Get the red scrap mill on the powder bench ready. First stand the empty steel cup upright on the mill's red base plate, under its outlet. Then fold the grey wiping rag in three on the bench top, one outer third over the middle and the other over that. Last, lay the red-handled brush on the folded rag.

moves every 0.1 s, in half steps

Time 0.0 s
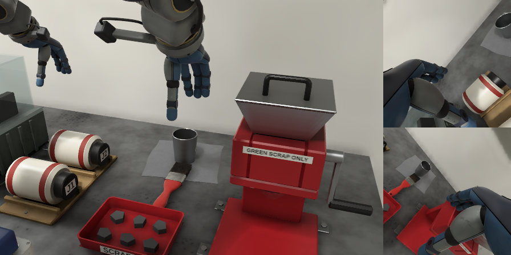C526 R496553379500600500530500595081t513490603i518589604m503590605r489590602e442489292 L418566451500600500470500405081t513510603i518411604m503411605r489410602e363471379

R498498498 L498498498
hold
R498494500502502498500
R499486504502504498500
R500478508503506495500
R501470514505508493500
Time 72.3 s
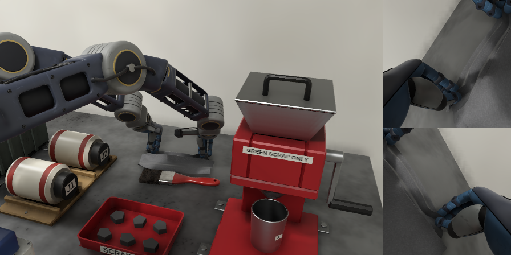C526 R509639483500600500499500600000t513535603i518547605m504547604r489545602e462548411 L471639491500600500459500409000t513470605i518458605m503458605r489462602e402549428

R494468469i499495498m500498499r500498500 L494470467
R493472465m500498500 L491472463
R493478463t501506498i500494498 L491476461
R491486461 L492486461
R492494461t501506498r500499500 L491494461
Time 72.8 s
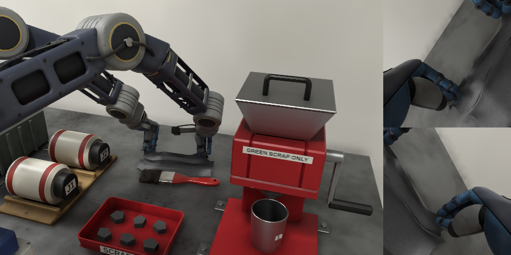C526 R507633474500600500499500600000t513535603i518547605m504546604r489543602e463535407 L470633482500600500459500409000t513470605i518458605m503458605r489462602e404535423

R493504465i499493498 L491504463
R494514467m500499499 L494514467
R493518475 L495520473
R494518481m500499500r500499500 L494520479
R497514486m500499500 L495514487
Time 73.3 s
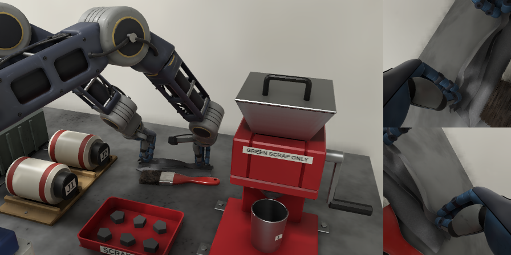C526 R506637467500600500499500600000t513535603i517547605m503545604r489542602e466532404 L468637474500600500459500409000t513470605i518458605m503458605r489462602e408533417

R498508492 L498508492
R497504496t501507498 L497504496
R498500498
hold
Ri500493497m500498499
Rt501508497
R498492502 L498494500
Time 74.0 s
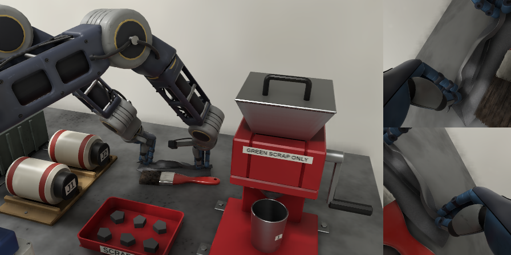C526 R506638466500600500499500600000t513535603i518547605m503545604r489541602e466533404 L468639473500600500459500409000t513470605i518458605m503458605r489462602e409533417

R499488506 L499488504
R501484514 L500484512
R500482522 L499482518
R502484530 L500484522
R502486532i499492498 L501486524
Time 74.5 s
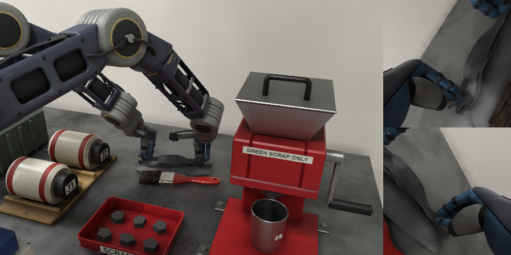C526 R507635471500600500499500600000t513535603i518547605m503545604r489541602e464534406 L469635477500600500459500409000t513470605i518458605m503458605r489462602e406533420

R502492530 L502492522
R501496524 L502496520
R501498516r500499500 L500498512
R500500508 L499500506
R498500502
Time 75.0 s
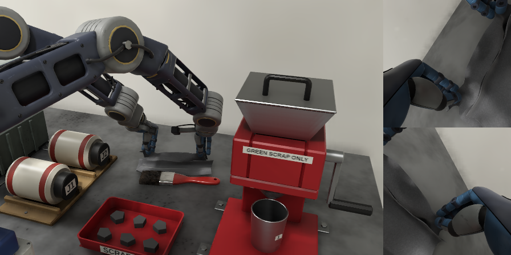C526 R507634477500600500499500600000t513535603i518546606m503544604r489541602e462538409 L469634482500600500459500409000t513470605i518458605m503458605r489462602e404536423

hold
hold
R500488502506500499500 L498488500506500499500
R500478502512500498500e519482480 L498478502514500497500
R498474492518500499500e530472466 L498474492518500499500e529474460
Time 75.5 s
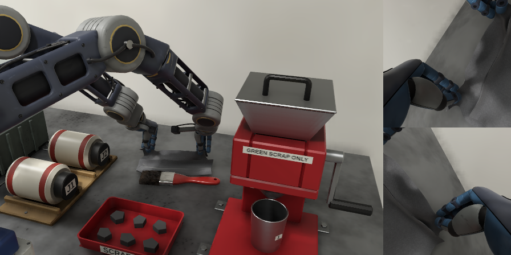C526 R507632478501600504499496600000t513535603i518546606m503544604r489540602e463536407 L469632483501600505459505409000t513470605i518458605m503458605r489462602e406534420

R496476480522500498500 L498476480520500498500e537472446
R496484468522500498500 L494482469522500498500e540476441
R494492460522500498500 L492492461522500498500e531482449
R492502459520500498500 L492502461520500496500e518492468
R494508460516500497500 L495510462516500497500
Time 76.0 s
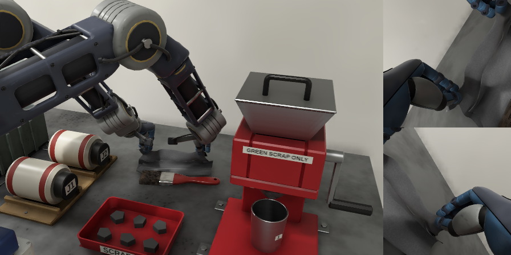C526 R507629472502597522499478597000t513535603i518546606m503544604r489540602e474529394 L468629476502597522458521412000t513470605i518458605m503458605r489462602e414528407

R496518466508498498500 L498518466
R495526474 L497526474
R495532487 L495532487
R499530496 L497532496
R500518500 L498518502
